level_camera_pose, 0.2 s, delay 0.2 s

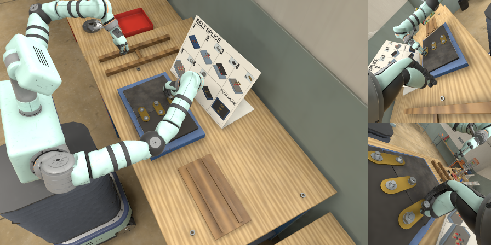R -58 978 788, -5 100 5, -75 -7 65, 19, tips 12 23 105, 18 54 105, 3 54 105. L -276 883 965, -1 100 0, -78 -1 63, 0, tips 11 -49 99, 17 -33 102, 4 -37 102. Base. Camera 1887, 0 83 55, 100 0 0
R486744447495600505425493565019t500500500i500500500m500500500 L431721491499600500422499563000t500500500i500500500m500500500 B500500500

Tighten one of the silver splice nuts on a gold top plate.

R486745447494600505425493566002t500508500i500501500m500501500 Lt503500500i500502499
